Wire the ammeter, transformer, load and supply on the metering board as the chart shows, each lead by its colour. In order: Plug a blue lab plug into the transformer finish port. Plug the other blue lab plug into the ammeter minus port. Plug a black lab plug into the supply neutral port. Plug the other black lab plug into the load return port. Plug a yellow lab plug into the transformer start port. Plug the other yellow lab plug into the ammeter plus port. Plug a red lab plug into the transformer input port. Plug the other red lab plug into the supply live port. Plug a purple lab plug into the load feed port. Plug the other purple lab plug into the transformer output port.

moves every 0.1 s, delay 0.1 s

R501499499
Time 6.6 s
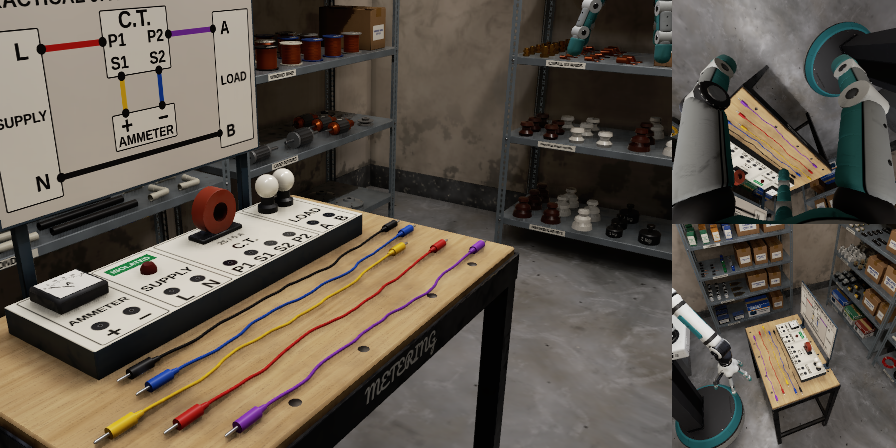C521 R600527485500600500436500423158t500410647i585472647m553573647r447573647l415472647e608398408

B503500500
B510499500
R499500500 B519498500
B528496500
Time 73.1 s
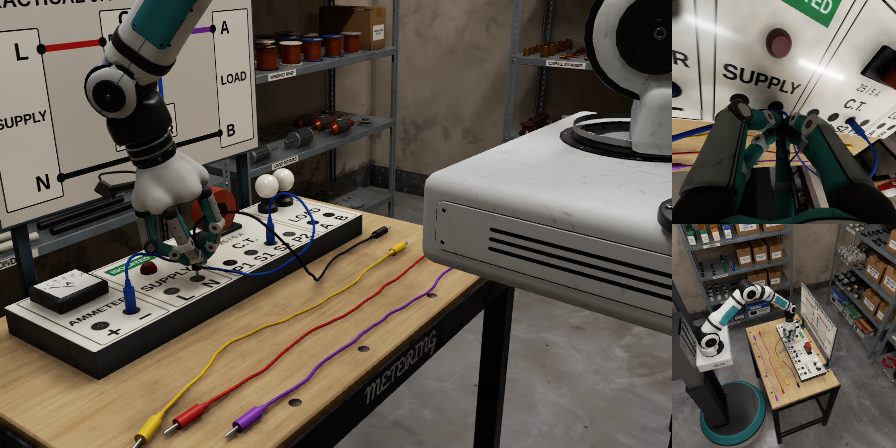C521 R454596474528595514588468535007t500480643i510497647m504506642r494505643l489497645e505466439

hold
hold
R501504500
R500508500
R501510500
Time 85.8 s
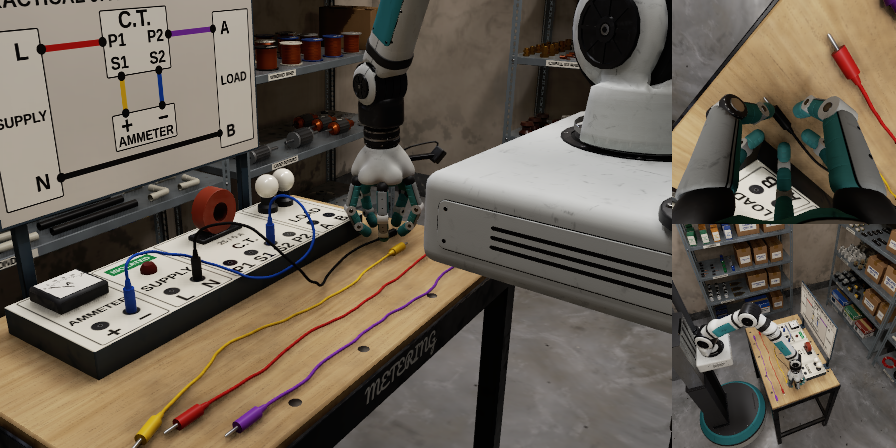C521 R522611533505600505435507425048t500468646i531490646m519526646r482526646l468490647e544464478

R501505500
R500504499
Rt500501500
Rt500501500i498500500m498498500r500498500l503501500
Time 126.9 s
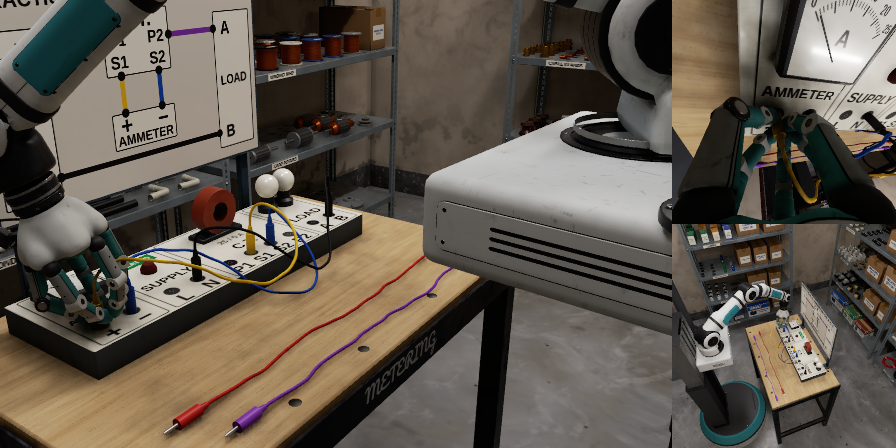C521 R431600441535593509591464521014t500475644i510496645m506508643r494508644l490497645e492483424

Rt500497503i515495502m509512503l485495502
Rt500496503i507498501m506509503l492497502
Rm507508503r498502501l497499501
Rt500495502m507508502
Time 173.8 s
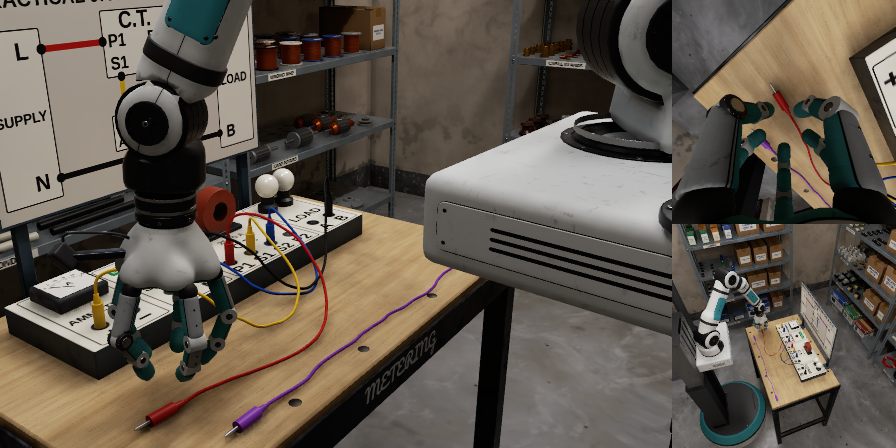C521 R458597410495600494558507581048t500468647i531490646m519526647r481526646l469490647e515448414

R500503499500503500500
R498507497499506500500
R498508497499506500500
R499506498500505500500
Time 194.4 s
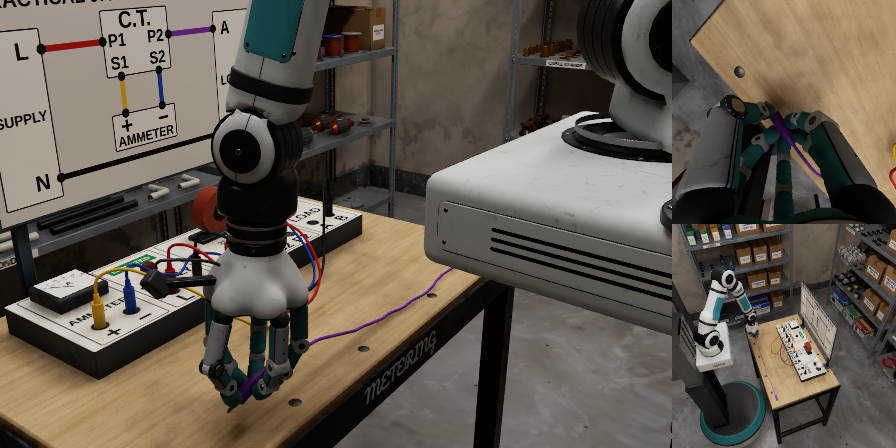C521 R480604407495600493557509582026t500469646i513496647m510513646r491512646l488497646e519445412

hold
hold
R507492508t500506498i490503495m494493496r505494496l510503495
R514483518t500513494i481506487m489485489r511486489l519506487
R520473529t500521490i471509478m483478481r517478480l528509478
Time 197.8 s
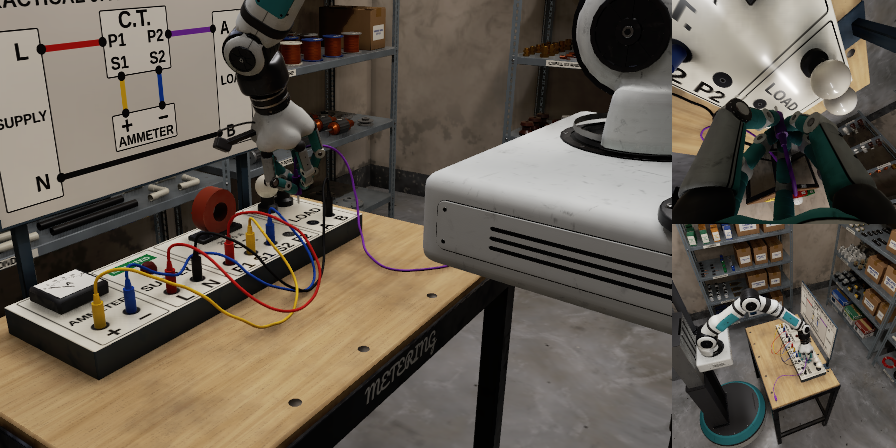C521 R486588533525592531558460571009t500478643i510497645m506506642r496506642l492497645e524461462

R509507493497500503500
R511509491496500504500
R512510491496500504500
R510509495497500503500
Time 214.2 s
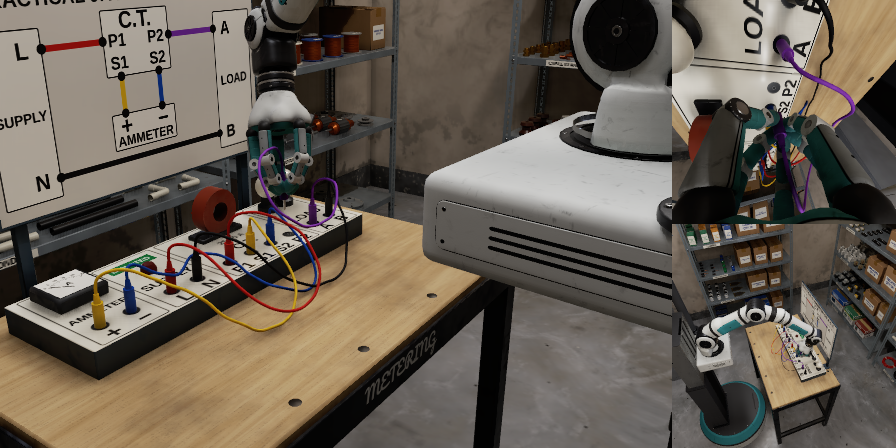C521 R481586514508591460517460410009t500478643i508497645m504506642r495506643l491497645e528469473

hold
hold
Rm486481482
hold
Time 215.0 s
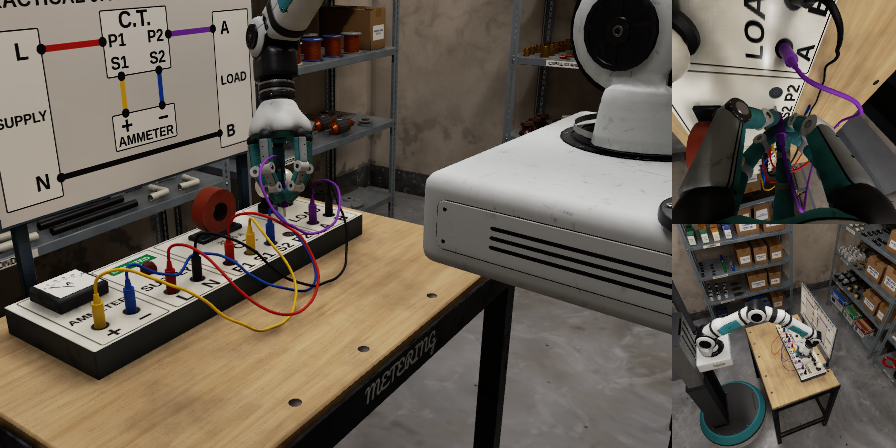C521 R481589515507592461517460410009t500478643i508497645m504506642r495506643l491497645e527471474

R507509502504500501500
R506509501504500502500
R504508498503500501500
R500507495
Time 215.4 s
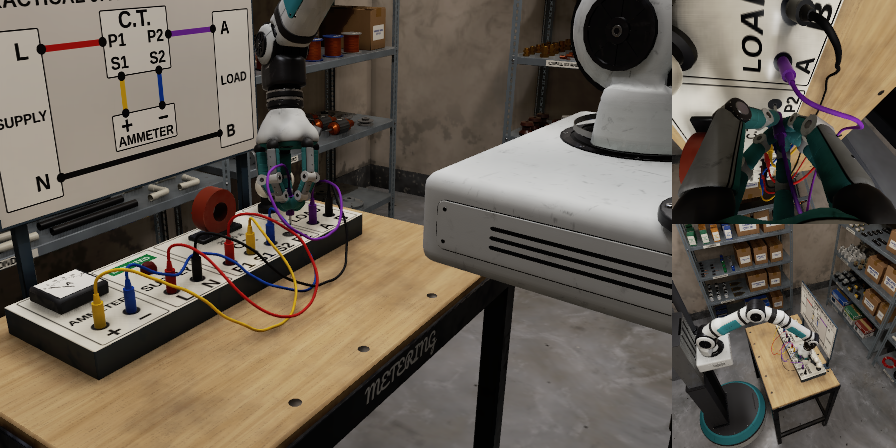C521 R483593515505594466518466408009t500478643i508497645m504506642r495506643l491497645e528470474

R498507493
R499506493
R500505496
R501504499
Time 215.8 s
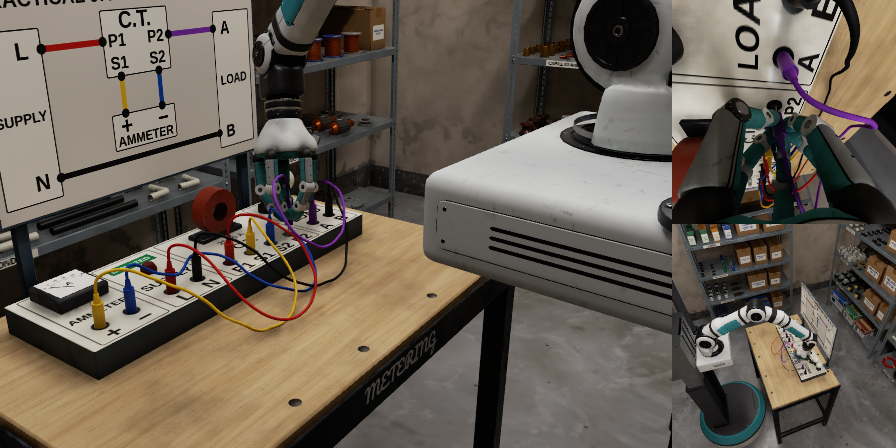C521 R482596513505594466518466408009t500478643i508497645m504506642r495506643l491497645e527470473

R501502500
hold
R501500499
hold
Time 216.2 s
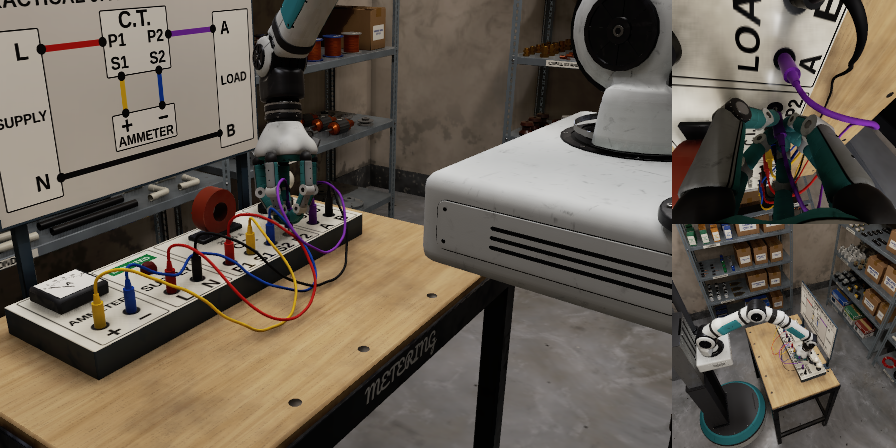C521 R482597513505594467518466408009t500478643i508497645m504506642r495506643l491497645e527471474

hold
R501503500
R501507501
R502510500
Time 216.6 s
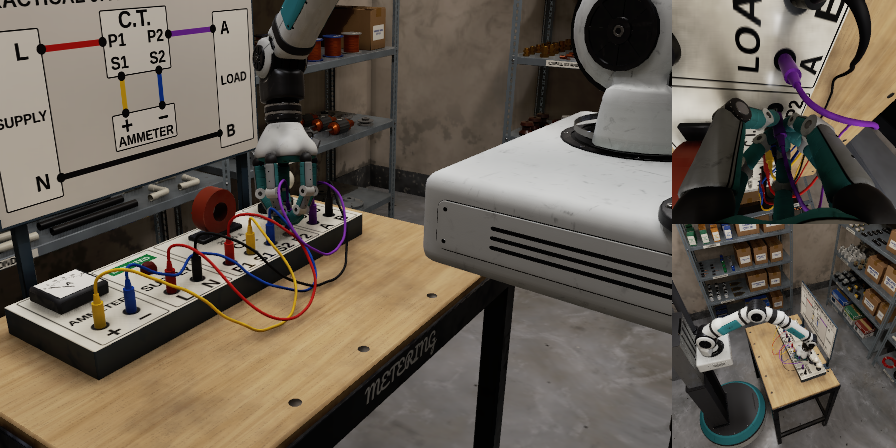C521 R482598513505594467518466408009t500478643i508497645m504506642r495506643l491497645e527471474

R502510500
R501510500
R501510499t500514493r515480481
hold
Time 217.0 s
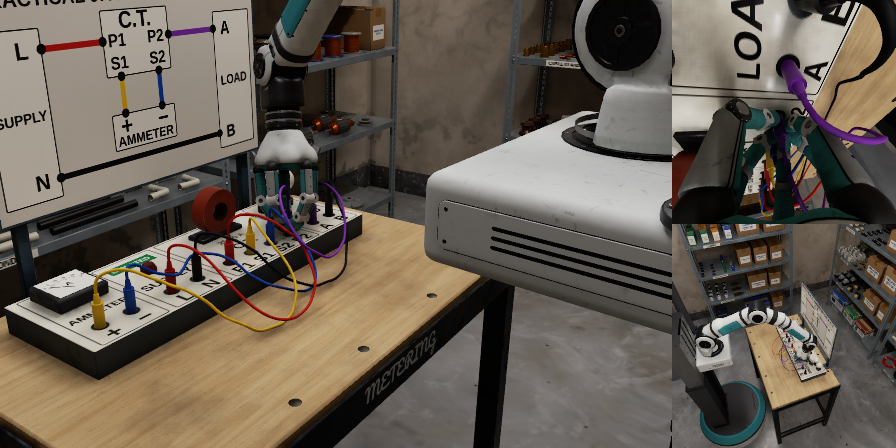C521 R482601513505594467518466408009t500479642i508498645m504507642r495507643l491498645e526474475

R502507499i470509476
hold
Rl530508476
R502506499
R502502499
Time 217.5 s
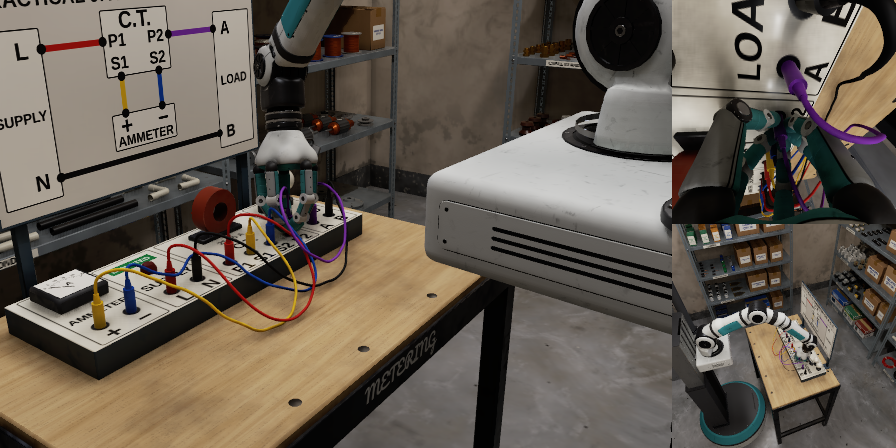C521 R482601513505594467518466407009t500479642i508499645m504507642r495507643l491498645e526474475

R502499499
R501497499
R501496499i470509475m486480482l530509476
hold
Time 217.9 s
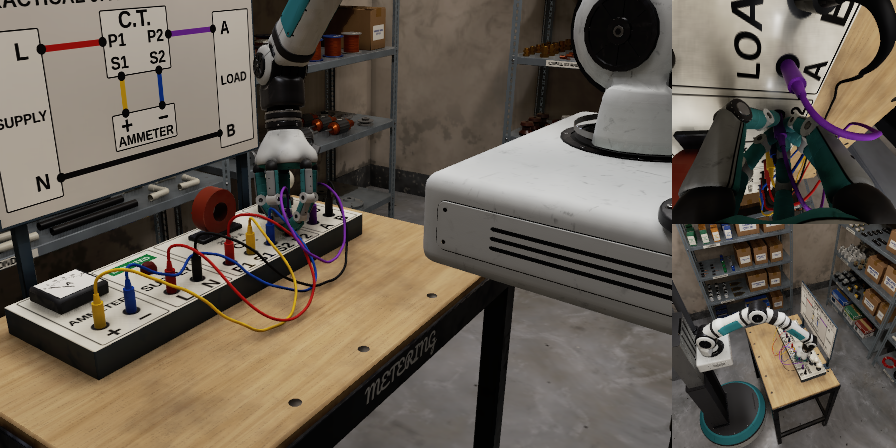C521 R482600513505594467518466408009t500478643i508498646m504507642r495506643l491497646e526473474

Rt500515492m486480482
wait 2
R501500500
R501503500
R501503500t500510495i480506484m492488489r510488488l520506484
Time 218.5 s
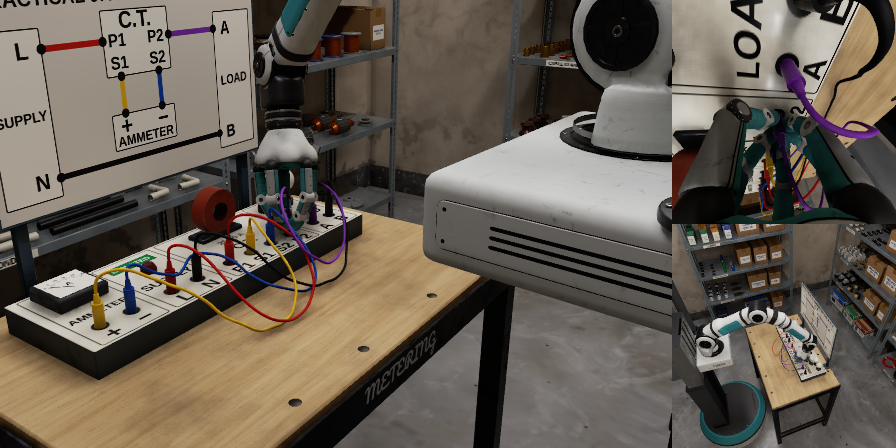C521 R482600513505594466518466408009t500478643i508498646m504506643r494506643l491497646e526473474

Rt500501500i501499495m503503499r499503498l500500495
Rt500495503i516494500m511514503r491514503l485495500
Rt500494503i517494501m511514504r490514503l484494501
Rt500494504i516494503r490513504l486494503
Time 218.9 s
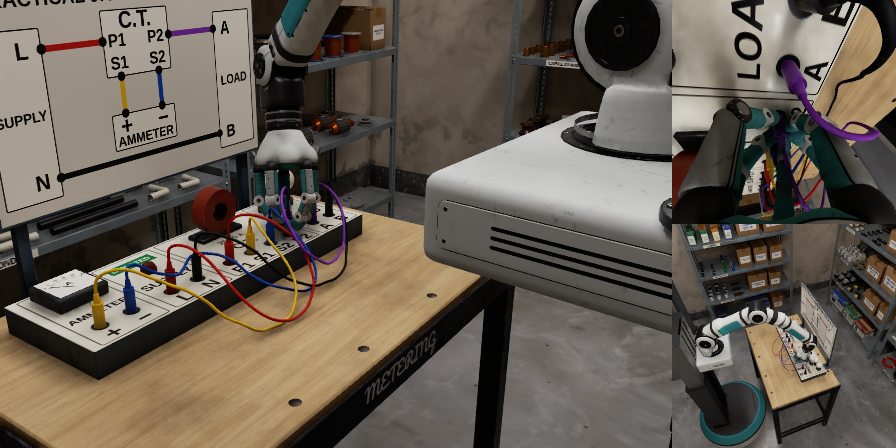C521 R482601513505594467518466408017t500477644i512497644m508511643r492511643l487497644e526473475

Rt500494503i508497502r492510503l493497502
Ri503499501r493508503
Rt500493503r494507502
R501500500r494506502
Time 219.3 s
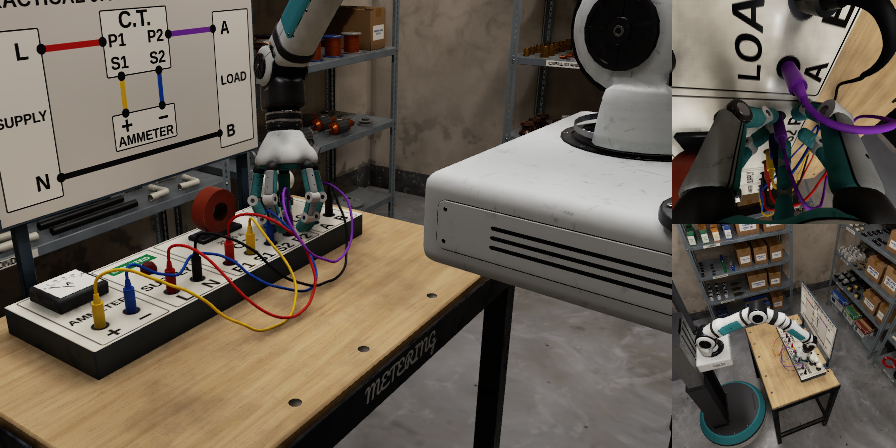C521 R482601514505594467518466408035t500476645i526492647m516521646r485522646l474492647e526473475

R501498502t500492504i499500500
Rt500492503
Rt500492503r496502501
Rr497501500
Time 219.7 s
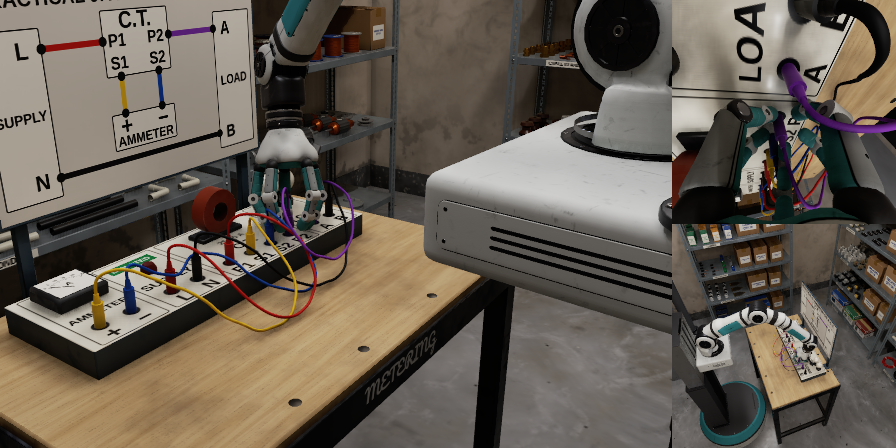C521 R483600514505594467518466408039t500474647i526492647m516522646r483525647l474492647e526473475

Rt500492502r497500500
Rr498499500
R500497500t500492502
R500493500r498499501
R500483499
R500472499t500499499i503499499m502502500r497501500l498499499
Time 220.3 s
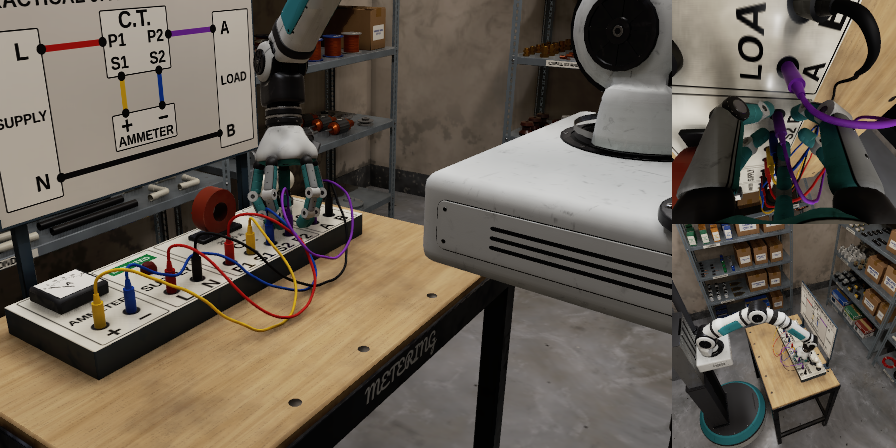C521 R482598514505594466518466408043t500467648i526492647m516522646r482523647l474492647e527473475

R501458499501500501500i506498500m504505501r495505500l495498500
R502447499502500501500t500497498i509497500m505508500r495507499l492497500
R505442497507500501500t500493499i510497500m506509500r496508499l490497500
R509444493512500501500t500491500i511497500m507509500r496508500l489497500
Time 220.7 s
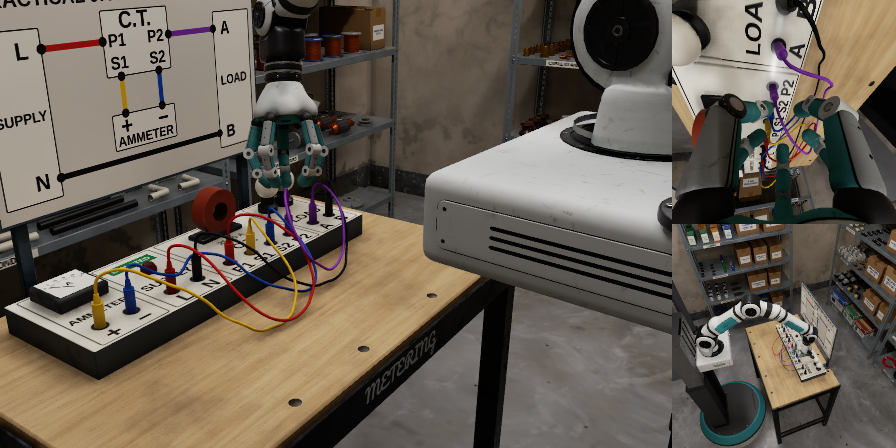C521 R483578514504595470518470406054t500465647i532490647m520527647r478528647l468490647e531462469

R517450486514500501500t500490500i511496500m507509500r495509500l489496500
R524457481513500501500t500489500i511496500m507510500r494509500l488496500
R528467479512500502500t500489500i511496500m507510500r494510500l489496500
R529476478511500501500t500489500i511496500m507510500r493510500l489496500
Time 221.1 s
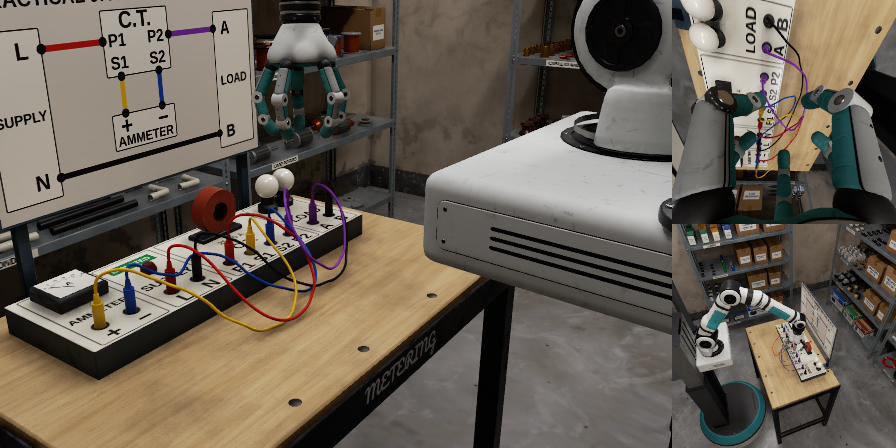C521 R492556507500600493518493402083t500450647i547485647m529540647r471540647l453485647e547437447

R525484482507500500500t500489500i511496500m507509500r493510500l489497500
R519489487503500500500i508497500m505507500
R511494493501499500500i505499500l495499500
hold
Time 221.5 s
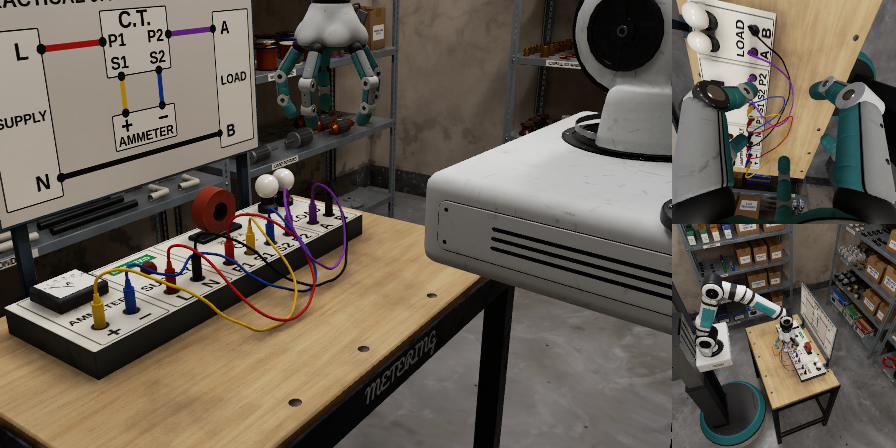C521 R500551501500600500519500402104t500440647i557481647m535548647r465549647l443482647e554432437

hold
hold
hold
hold
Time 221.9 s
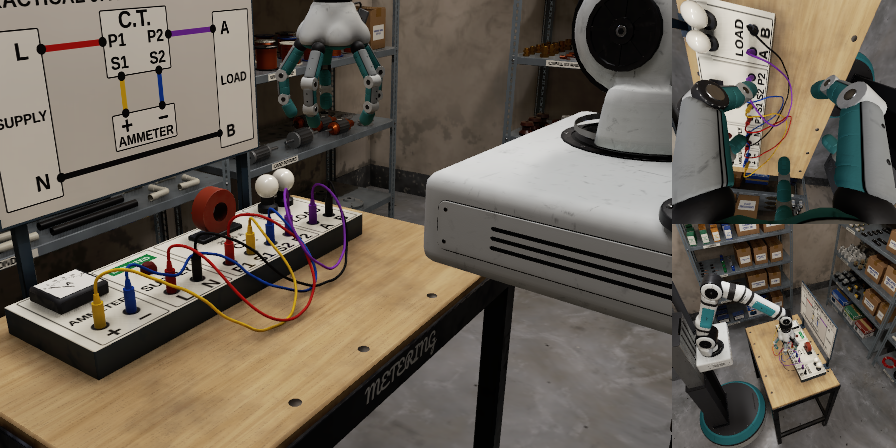C521 R501551501500600500519500402106t500439647i558481647m536549647r464549647l442481647e555431437

hold
hold
hold
hold
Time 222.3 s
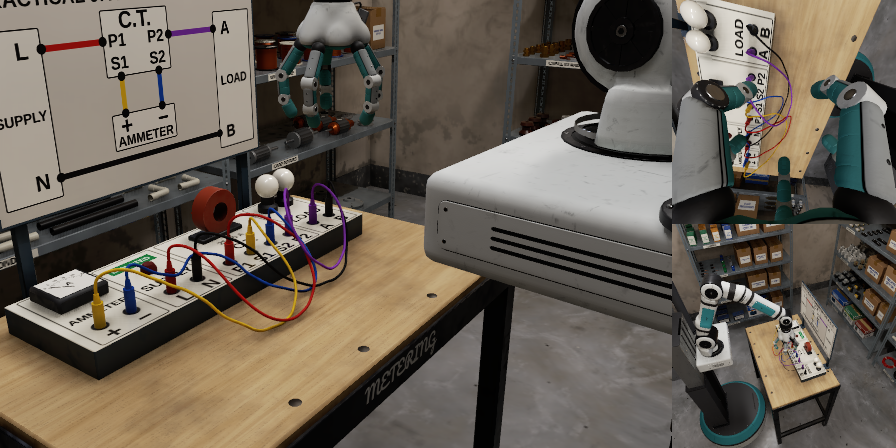C521 R501551501500600500519500402106t500439647i558481647m536549647r464549647l442481647e555431437

hold
hold
hold
hold
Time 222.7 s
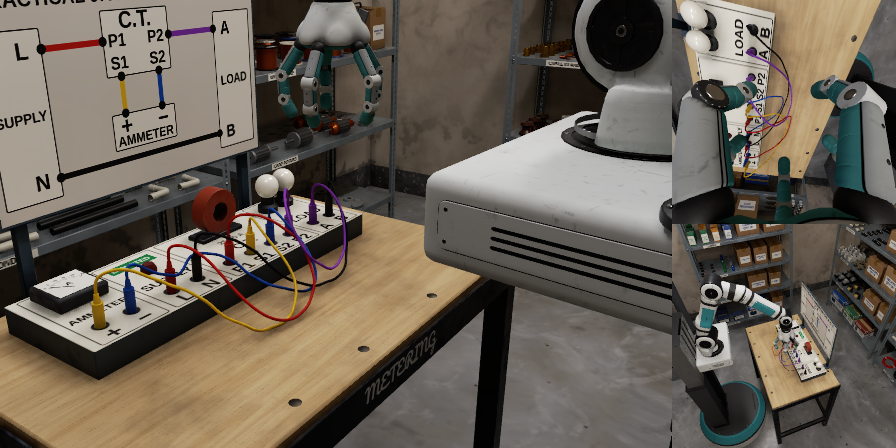C521 R501551501500600500519500402106t500439647i558481647m536549647r464549647l442481647e555431437

done
